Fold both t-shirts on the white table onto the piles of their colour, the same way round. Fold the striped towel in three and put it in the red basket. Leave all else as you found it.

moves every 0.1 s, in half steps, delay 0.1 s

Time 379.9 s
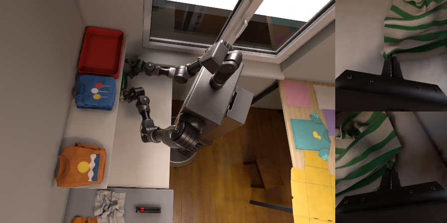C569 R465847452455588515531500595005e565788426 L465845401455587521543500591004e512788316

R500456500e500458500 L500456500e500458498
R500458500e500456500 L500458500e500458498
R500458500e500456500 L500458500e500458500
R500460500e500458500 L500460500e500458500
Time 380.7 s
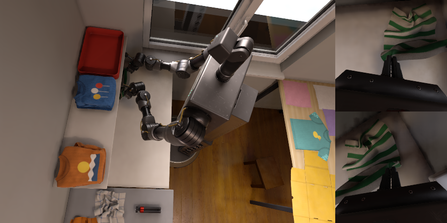C569 R465829452455588515531500595005e565770425 L465826401455587521543500591004e512770317

hold
hold
hold
hold
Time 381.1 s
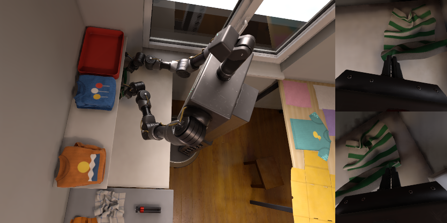C569 R465828452456588515531500595005e564768425 L465826401455587521543500590004e513769317

hold
R517490489502498509500 L508492490505504507500
R532480478504496517500 L517484479509508514500
R545472471505496522500 L525478469511510517500
R549466466507494522500 L530474468509512516500
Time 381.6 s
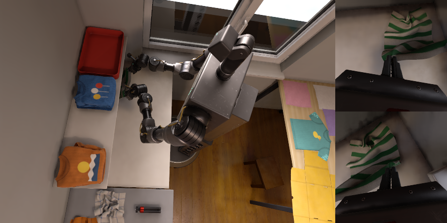C569 R469826450448584516530500596005e571772423 L467824399450583526546499589004e511769311

R549464466507494522500 L528474467508512518500
R543464471505496522500 L523472472510510519500
R537460473505496522500 L520468476511510517500
R534454475505494522500 L520460476513512517500
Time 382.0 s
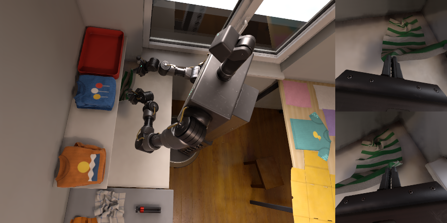C569 R480818443435574517526500597005e589776419 L473818392443573536553500585004e505767299

R534450477505494522500 L522452476514512518500
R532446476505496524500 L521446478514510518500e475486482
R530442476505496524500 L519442480512510519500
R528438478505496522500 L515438481512510519500
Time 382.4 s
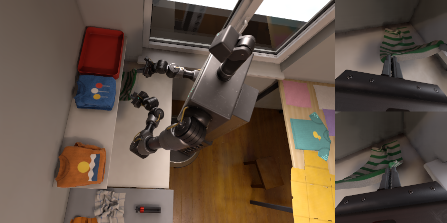C569 R487807438423562517523501597005e603777416 L478807387438562549560498580004e499764293

R525436481505496522500 L514436483514510520500e519508469
R520436482505494524500 L512436484514510520500e536516457
R518436484505494524500 L509434486514510520500e542516450
R514438485505496522500 L507434489514510518500e538510451
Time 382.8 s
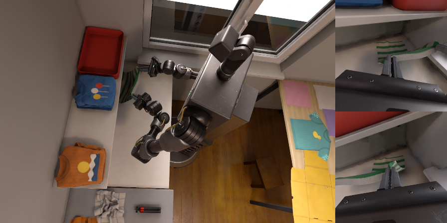C569 R492793433414548516519500598005e614776414 L481794383435548559567499574004e502765286

R507438487504498519500 L502436492515508516500e521504462
R502438490502498517500 L498438491513506513500e504498474
R502436490503498515500 L495434493511506513500e502496480
R502434490503498515500 L495432493510506510500e513500478
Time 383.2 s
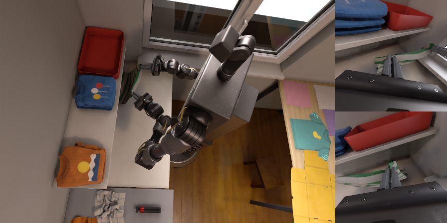C569 R493780431408535516517500599005e619776412 L481780381434535567571499571004e506766278

R504432493503498515500 L499432494512504511500e513500480
R504430493503498515500 L499430494512504511500
R502434492503498515500 L497432493512504511500
R499436494503498515500 L497436495512506511500
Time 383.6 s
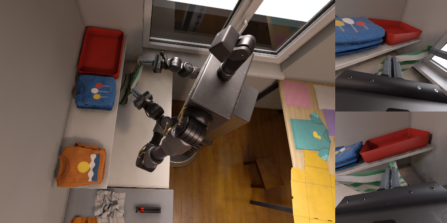C569 R494765429404525515516500599005e620775412 L481765379434525571573499568004e508765274

R501440494503498515500 L497442495512506511500
R501444494501498515500 L499444496512504511500
R501450494501498515500 L499448496512504511500
R503458495503498515500 L501458496510504510500e481488492
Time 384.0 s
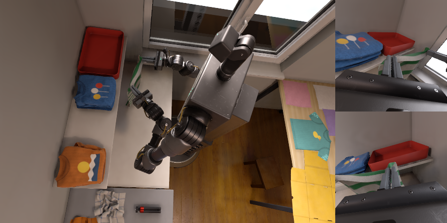C569 R494753428402515514514500599005e619776412 L480753378435514575576499565004e506764272

R503476497502500511500 L500476498e485492495
L500492500502502502500e494498499
Le498500498
hold
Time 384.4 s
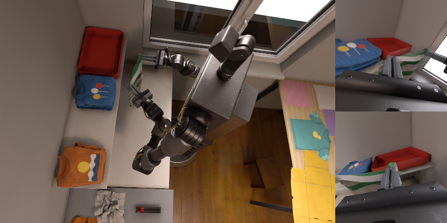C569 R495748427401509514514500599005e619776411 L480748378436509577577500564004e503762271

hold
hold
hold
hold
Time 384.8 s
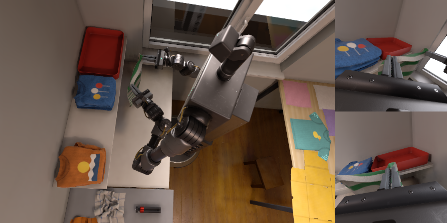C569 R495748427401509514514500599005e619776411 L480748378436509577577500564004e503762271

hold
hold
hold
hold
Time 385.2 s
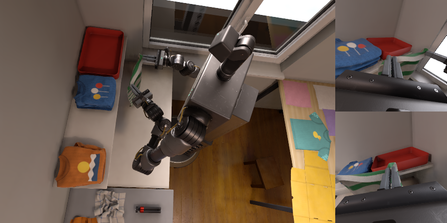C569 R495748427401509514514500599005e619776411 L480748378436509577577500564004e503762271

hold
hold
hold
hold
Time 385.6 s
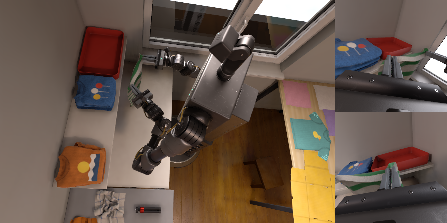C569 R495748427401509514514500599005e619776411 L480748378436509577577500564004e503762271

hold
hold
hold
hold
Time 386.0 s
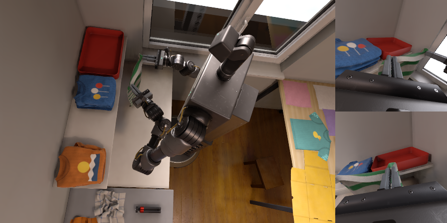C569 R495748427401509514514500599005e619776411 L480748378436509577577500564004e503762271

hold
hold
hold
hold
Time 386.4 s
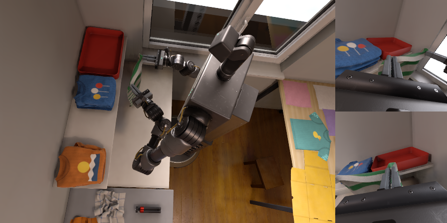C569 R495748427401509514514500599005e619776411 L480748378436509577577500564004e503762271

hold
hold
hold
hold
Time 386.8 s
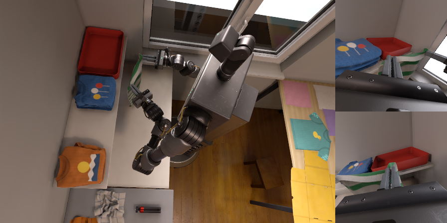C569 R495748427401509514514500599005e619776411 L480748378436509577577500564004e503762271

hold
hold
hold
R489480502502500511500 L494478501510500508500
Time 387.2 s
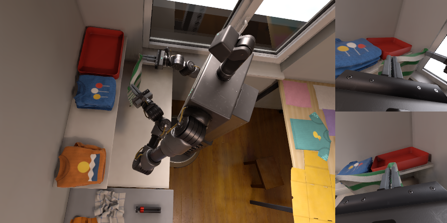C569 R495748427401509514514500599005e619776411 L480748378436509577577500564004e503762271

R479460503503500523500 L489458502519500517500
R473452502504500528500 L485454501520500519500
R472456504504500526500 L486458499521500517500
R472466504504498519500 L486466499516500512500
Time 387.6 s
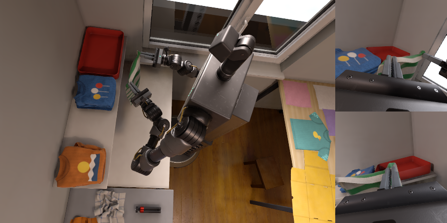C569 R490740428401493514514500599005e616776412 L478740378436493576577500564004e502761270

R472478504501496513500 L485476501510498508500
R472486504500496510500 L483484502506498508500
R472488504500498508500 L483488502505496505500
R477490503502498509500 L485490501505496505500
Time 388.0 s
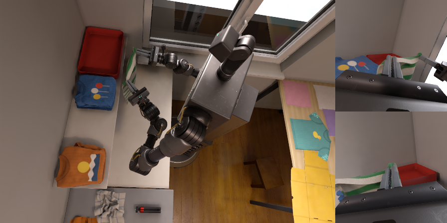C569 R484736429402483512512500599005e609777415 L474736378436483575576500565004e500760270

R484492500503496507500 L492492500507498506500
R492496500
R500498502500500502500 L500498500
hold
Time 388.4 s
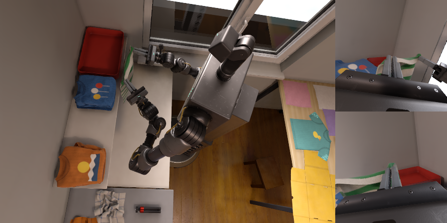C569 R481734429403480510510499599005e605777418 L473734378435478573575500566004e499760271

hold
hold
hold
hold
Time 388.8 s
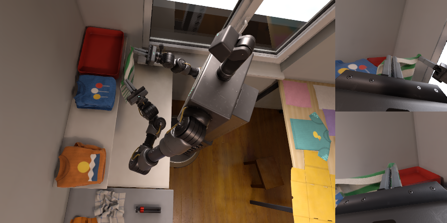C569 R481735429403479511511500599005e605777418 L473734378435479573575500566004e499760271

hold
hold
hold
hold
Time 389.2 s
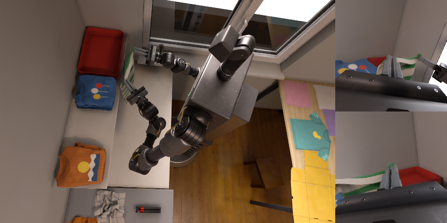C569 R481735429403479511511500599005e605777418 L473734378435479573575500566004e499760271

hold
hold
R500498500
hold
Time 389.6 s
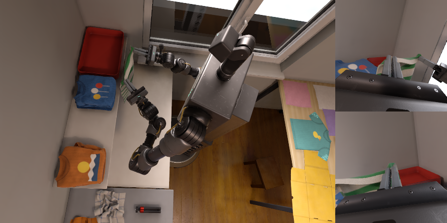C569 R481735429403479511511500599005e605777418 L473734378435479573575500566004e499760271

hold
hold
hold
hold
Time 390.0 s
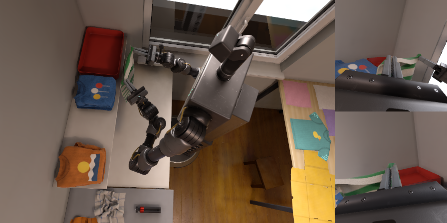C569 R481734429403479511511500599005e605777418 L473734378435479573575500566004e499760271

hold
hold
hold
hold
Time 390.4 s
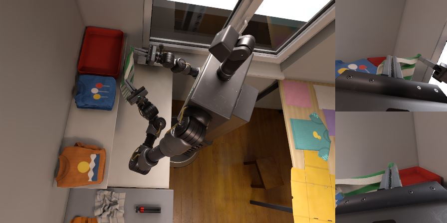C569 R481734429403479511511500599005e605777418 L473734378435479573575500566004e499760271

hold
hold
hold
hold
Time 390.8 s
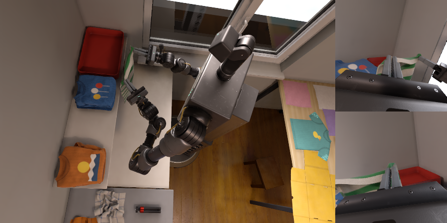C569 R481734429403479511511500599005e605777418 L473734378435479573575500566004e499760271

hold
hold
hold
hold
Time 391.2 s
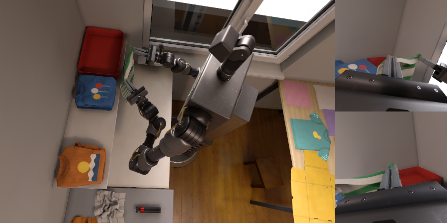C569 R481734429403479511511500599005e605777418 L473734378435479573575500566004e499760271

hold
hold
R500510500500500498500 L500504500498500498500
R500520500499500496500 L500510500497500497500e495496503
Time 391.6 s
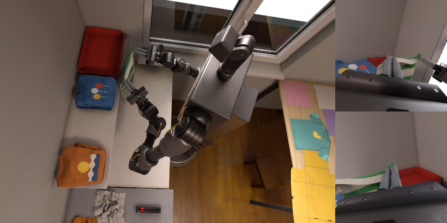C569 R481735429403479511511500599005e605777418 L473735378435479573575500566004e499760271

R498528500499500494500 L500512500497500497500
R498530500499500494500 L498514500495500497500
R500532500499500494500 L498518500495500495500
R500536500499500494500 L498520500495500495500
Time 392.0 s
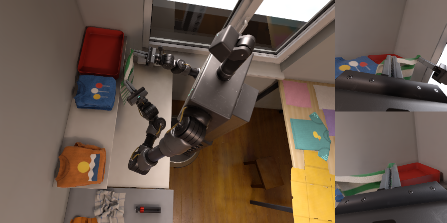C569 R481741429402484511511500599005e607777417 L472737378435483574575500566004e498759270

R500538500499500494500 L500520500
R500536500499500494500 L502522500495500497500
R508538500500500492500 L508528500493500494500
R517540498498500489500 L517534498492500492500
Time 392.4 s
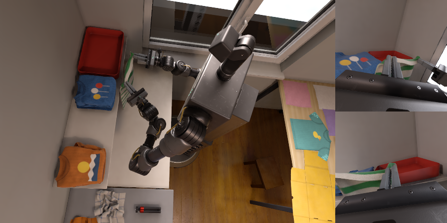C569 R481749429401489511511500599005e609777417 L473742378434488574575500567004e499760270

R528540496498500489500 L528538496492500492500
R534538495498498489500 L534542493492500492500
R536540496499498487500 L536542494490500492500
R534542495499498485500 L534542495488500491500e525512499
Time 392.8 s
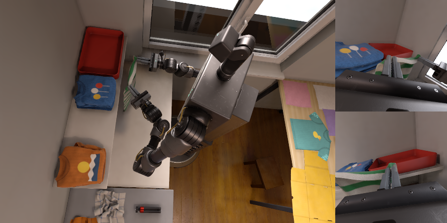C569 R487757428401497510510500599005e616776417 L478751377434497575575500567004e504762269

R534542495500498484500 L534542495488500489500
R534540495498498483500 L534542495488502489500
R536540494498498483500 L538542494488502489500
R539540492500498484500 L538542494488502489500
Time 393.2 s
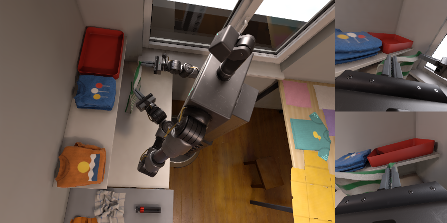C569 R494766427401509509509500600005e624775417 L486760376434509575575500566004e510765268

R539540492500498484500 L538542494488500489500
R538542494498498483500 L538542494488500489500
R538542494498498481500 L540544495488502489500
R541544493499496477500 L541546493486502489500
